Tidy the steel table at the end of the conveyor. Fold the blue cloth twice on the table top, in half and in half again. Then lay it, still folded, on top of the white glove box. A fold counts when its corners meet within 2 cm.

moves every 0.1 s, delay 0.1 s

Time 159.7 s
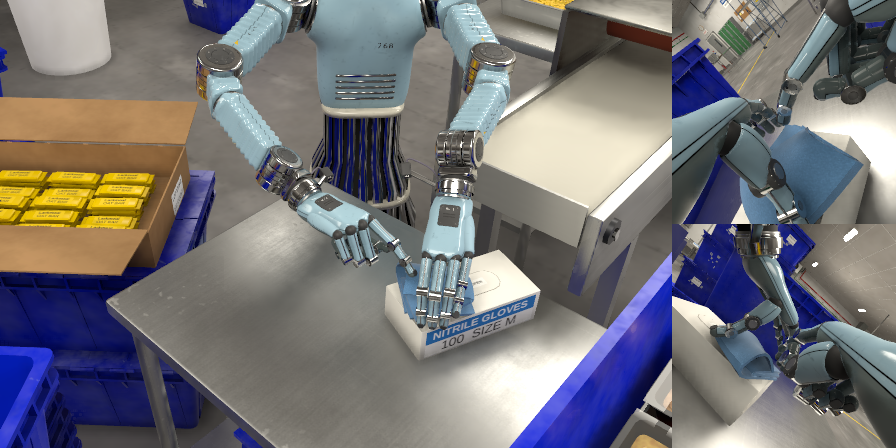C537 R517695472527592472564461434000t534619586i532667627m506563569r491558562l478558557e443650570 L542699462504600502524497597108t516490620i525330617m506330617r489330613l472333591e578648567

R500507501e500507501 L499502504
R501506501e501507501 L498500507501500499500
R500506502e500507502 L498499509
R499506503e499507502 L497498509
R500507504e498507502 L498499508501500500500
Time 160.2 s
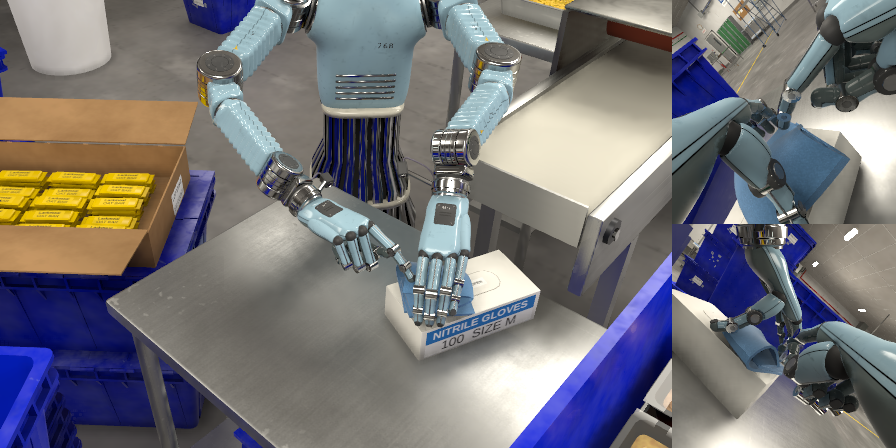C537 R517698472527592472564461434000t534619586i532667627m506563569r491558562l478558557e443653571 L541700465505600503524496597108t516490620i525330617m506330617r489330613l472333591e581648567

R501507505e497507502 L498500507
R500506504e497506502 L499499504
R500504503e499505502
R500503500e502505501
R501502497e505505499
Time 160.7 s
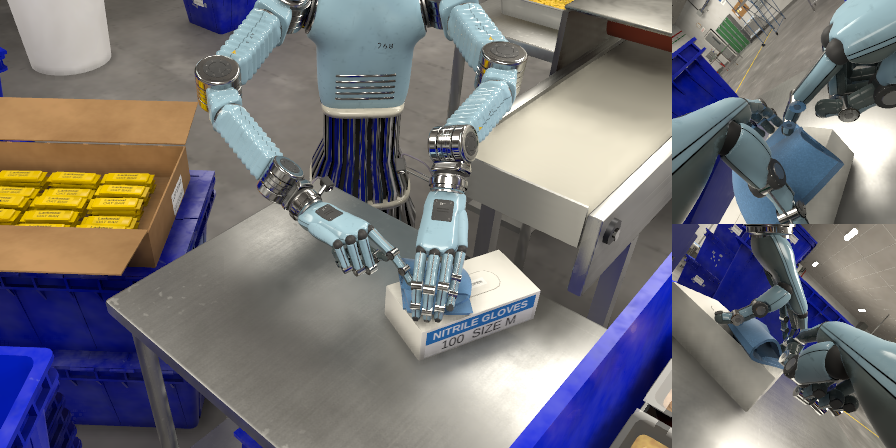C537 R517702474527592472564461434000t534619586i532667627m506563569r491558562l478558557e442657572 L541700467505600504524495597108t516490620i525330617m506330617r489330613l472333591e585647568

R503501495501501500500e507503497
R503500493500502500500
R504498492500503500500
R504499492500503500500 L500499501
R504499492500502500500
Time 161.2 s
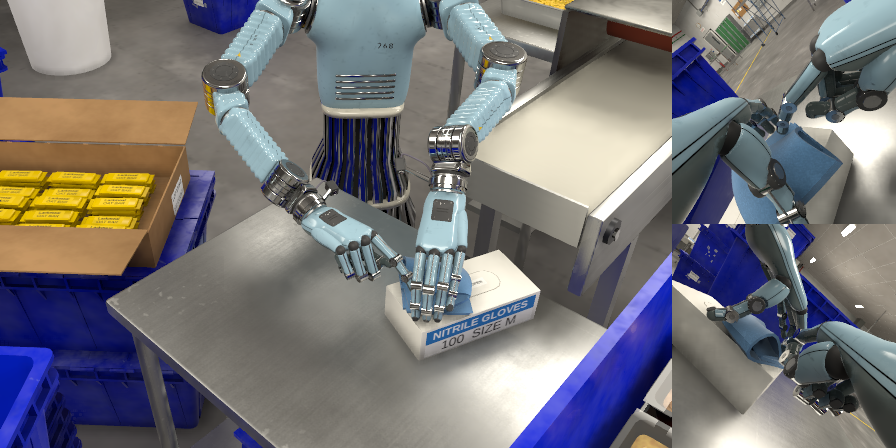C537 R518702470527592471562461432000t534619586i532667627m506563569r491558562l478558557e445658570 L541700467505600504524495597108t516490620i525330617m506330617r489330613l472333591e584647568

R503500493500502500500
R503499494
R502499495
hold
hold
